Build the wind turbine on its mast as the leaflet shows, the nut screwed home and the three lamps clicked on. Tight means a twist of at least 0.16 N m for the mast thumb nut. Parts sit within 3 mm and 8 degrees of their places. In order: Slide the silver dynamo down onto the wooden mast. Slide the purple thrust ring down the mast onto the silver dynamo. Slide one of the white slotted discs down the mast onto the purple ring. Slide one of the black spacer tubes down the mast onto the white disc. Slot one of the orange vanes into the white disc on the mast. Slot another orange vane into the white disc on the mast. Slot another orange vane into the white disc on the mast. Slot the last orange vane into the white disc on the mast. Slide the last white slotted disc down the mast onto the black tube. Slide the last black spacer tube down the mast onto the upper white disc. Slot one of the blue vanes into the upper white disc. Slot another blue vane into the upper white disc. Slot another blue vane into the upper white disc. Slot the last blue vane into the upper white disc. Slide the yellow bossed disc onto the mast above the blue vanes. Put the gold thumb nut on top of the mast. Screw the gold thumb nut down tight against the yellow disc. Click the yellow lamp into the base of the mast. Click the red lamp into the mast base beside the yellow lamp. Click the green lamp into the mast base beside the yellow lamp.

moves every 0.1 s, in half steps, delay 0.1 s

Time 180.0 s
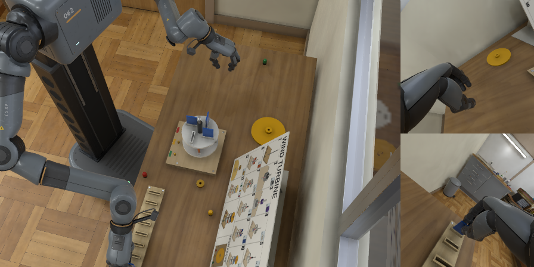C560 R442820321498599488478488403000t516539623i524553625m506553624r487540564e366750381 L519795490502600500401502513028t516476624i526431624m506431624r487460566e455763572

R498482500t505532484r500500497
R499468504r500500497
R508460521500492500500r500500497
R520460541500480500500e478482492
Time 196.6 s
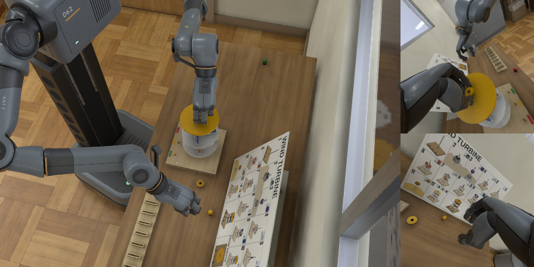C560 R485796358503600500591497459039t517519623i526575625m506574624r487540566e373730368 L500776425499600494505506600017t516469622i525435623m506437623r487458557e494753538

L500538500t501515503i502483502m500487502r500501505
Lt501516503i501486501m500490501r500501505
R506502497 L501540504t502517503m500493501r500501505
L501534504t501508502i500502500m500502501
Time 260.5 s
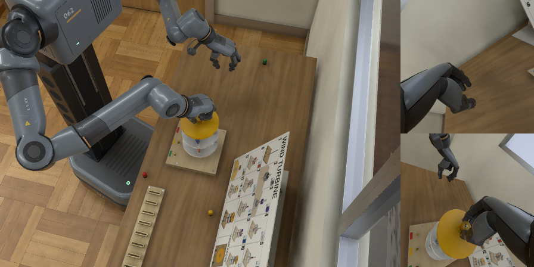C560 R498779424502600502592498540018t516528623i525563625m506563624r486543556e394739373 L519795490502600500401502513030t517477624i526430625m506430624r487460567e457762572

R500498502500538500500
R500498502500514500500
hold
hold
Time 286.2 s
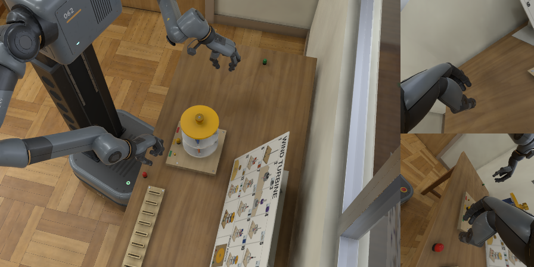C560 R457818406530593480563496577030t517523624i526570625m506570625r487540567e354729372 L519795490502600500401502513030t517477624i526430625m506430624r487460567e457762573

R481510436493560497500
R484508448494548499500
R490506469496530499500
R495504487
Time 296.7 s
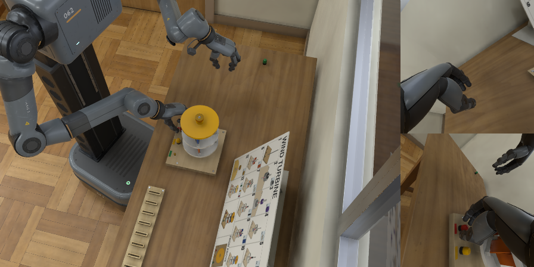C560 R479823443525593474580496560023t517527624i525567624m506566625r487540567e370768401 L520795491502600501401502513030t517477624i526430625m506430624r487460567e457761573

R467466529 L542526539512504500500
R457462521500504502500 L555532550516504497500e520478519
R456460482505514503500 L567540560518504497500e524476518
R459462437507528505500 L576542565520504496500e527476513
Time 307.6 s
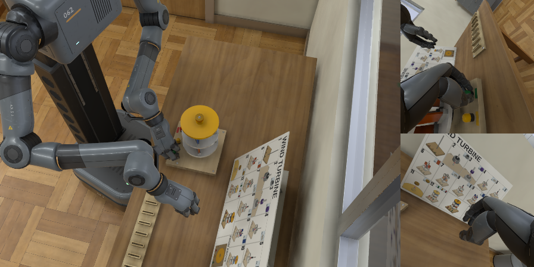C560 R486796357503600500591497459023t516527624i525567624m506566625r487540567e374757385 L474824418539592504480504598007t517465623i524443625m506440624r486457556e458776528

hold
L500504502t502489496i500505498m500506497
L500498502t502491497i500504498m500505498
L500496502t502493499i500503499m500504499
L500494502t501496499i500503499m500503499r500500501
L498490502t501497500i500502500r500501502
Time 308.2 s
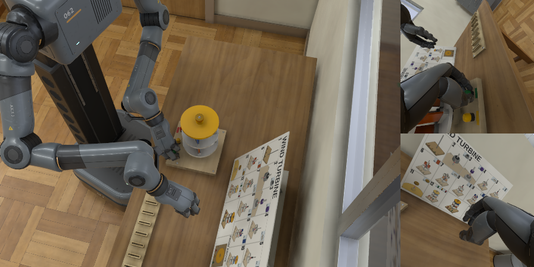C560 R486796357503600500591497459023t516527624i525567624m506566625r487540567e374757385 L474824419539592505480504598008t517465623i525441625m506439625r486457556e458776528

L498488500r500501503
Lt500497499i500504499r500501503e508498498
hold
Li500503499r500501502
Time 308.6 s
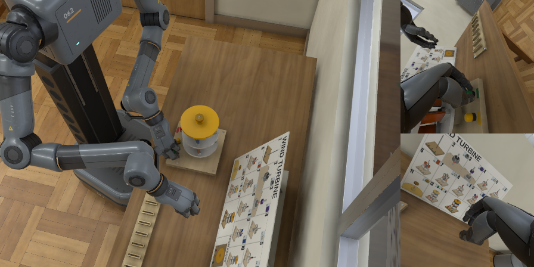C560 R486796357503600500591497459023t516527624i525567624m506566625r487540567e374757385 L474823419539592505480504598008t518465624i525441625m506439625r487458560e459775528

Lt499497499
Lt500498499i500502499m500502499r500500501
Lt500499500i500501500m500501500r500499500
L500496502t500501500i500499500m500499500r500499499
Lt500501500i500499500m500498500r500500499
Lt500502500i500498500m500498500
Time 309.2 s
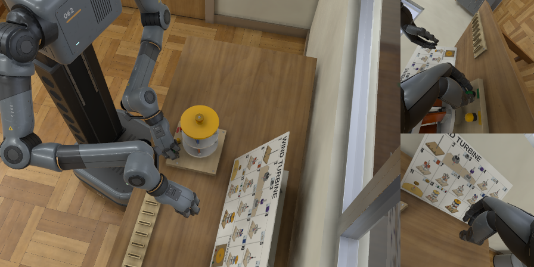C560 R486796357503600500591497459023t516527624i525567624m506566625r487540567e374757385 L474822419539592504480504598010t518466624i525440625m506439625r487458561e459775528

Lt500503500i500497500m500497500
Lt500506500i501493500m500495500r500500501
Lm500497500r500501503
Li500497500r500501505
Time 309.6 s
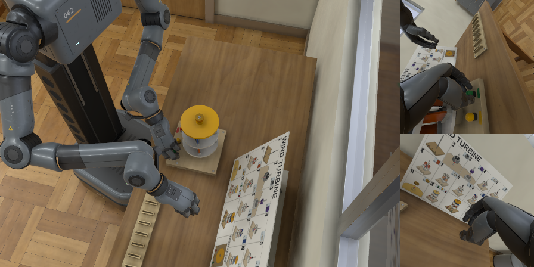C560 R486796357503600500591497459023t516527624i525567624m506566625r487540567e374757385 L474822419539592505480504598019t518471624i525435625m506434625r487459561e459775528

Lt499501500i500500499
Lr500500503
hold
Lr500500501
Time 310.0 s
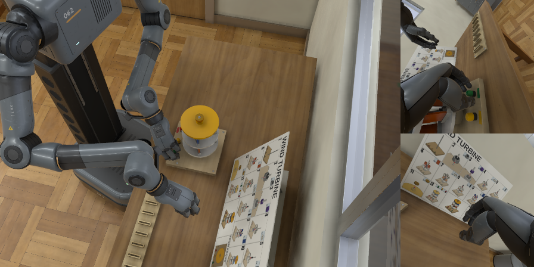C560 R486796357503600500591497459023t516527624i525567624m506566625r487540567e374757385 L474822419539592505480504598022t517473624i525434624m506434625r487460566e459775528

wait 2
L485488497
L469476496
L455466497
L450462506t500503500i500497500m500497499
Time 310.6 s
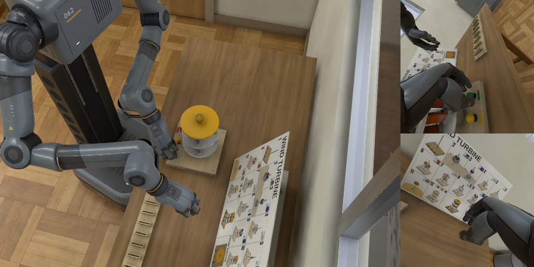C560 R486796357503600500591497459023t516527624i525567624m506566625r487540567e374757385 L470819418539592505480504598022t517473624i525434624m506434625r487460566e456776527

L470466536500496500500t500508500i501492500m500492499
L498474572500492502500t500508500i501492500m500492500
L523478595501488504500t500506500
L536480603499486504500e506484595
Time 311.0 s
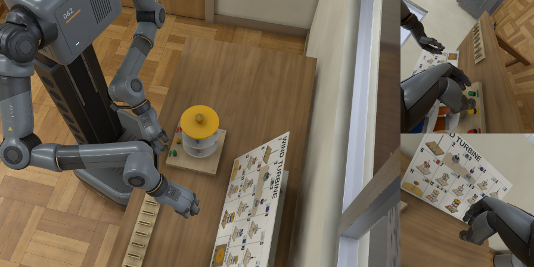C560 R486796357503600500591497459023t516527624i525567624m506566625r487540567e374757385 L465812428538592506476504597037t517480624i526426624m506426624r487460566e454776539

L547484603499482506500
L552484600499478506500
L560482598498470509500
L565480595496462511500
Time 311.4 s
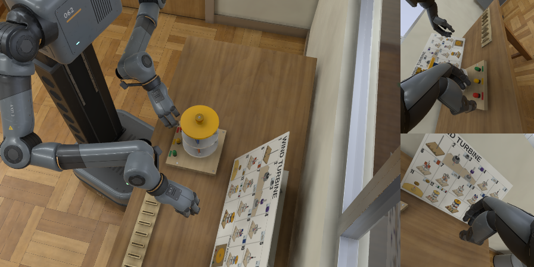C560 R486796357503600500591497459023t516527624i525567624m506566625r487540567e374757385 L475808451532594509462504593039t517481624i526425624m506425625r487460566e453770559

L571476592494456511500
L576474587494452511500e481478547
L580472578492446514500e484484532
L585472571488442512500e481494516
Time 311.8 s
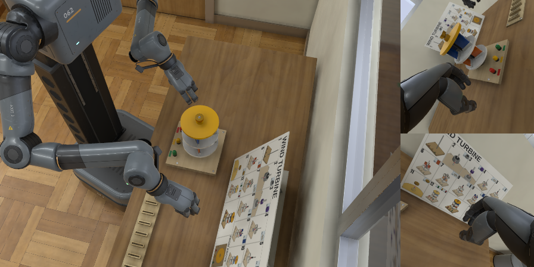C560 R486796357503600500591497459023t516527624i525567624m506566625r487540567e374757385 L490803470519597513434503575040t517481624i526425624m506425625r487460566e449766570

L595472567486438511500
L596474563484438511500
L588476556483442509500
L578482546487448505500
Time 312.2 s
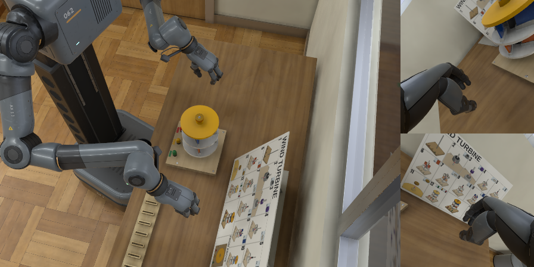C560 R486796357503600500591497459023t516527624i525567624m506566625r487540567e374757385 L508798484505600506408502539040t517481624i526425624m506425625r487460566e445767569

L559486533490460502500
L543488522492472502500
L522494510496486499500
hold
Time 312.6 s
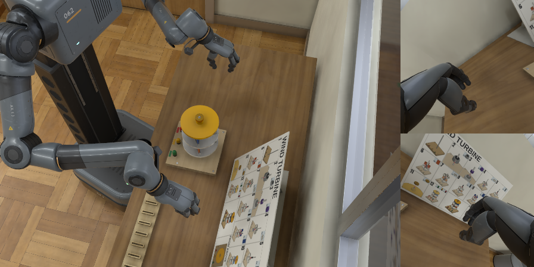C560 R486796357503600500591497459023t516527624i525567624m506566625r487540567e374757385 L519795490501600500401501514040t517481624i526425624m506425625r487460566e445769564

hold
hold
L500500500
hold
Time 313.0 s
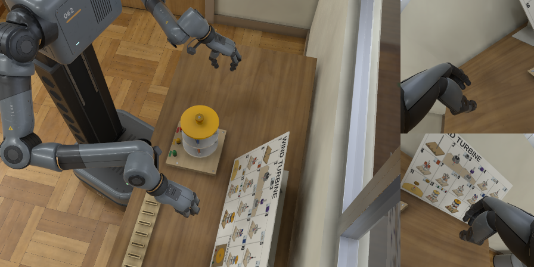C560 R486796357503600500591497459023t516527624i525567624m506566625r487540567e374757385 L519795490502600500401502514040t517481624i526425624m506425625r487460566e445769564

hold
hold
hold
hold
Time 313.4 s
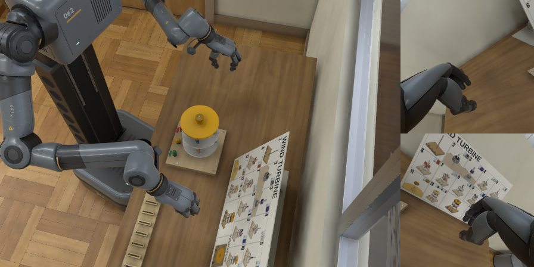C560 R486796357503600500591497459023t516527624i525567624m506566625r487540567e374757385 L519795490502600500401502514040t517481624i526425624m506425625r487460566e445769564

hold
hold
hold
hold
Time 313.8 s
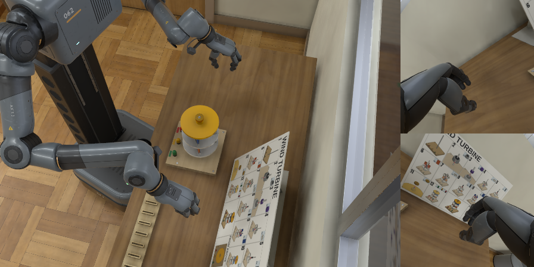C560 R486796357503600500591497459023t516527624i525567624m506566625r487540567e374757385 L519795490502600500401502514040t517481624i526425624m506425625r487460566e445769564

done
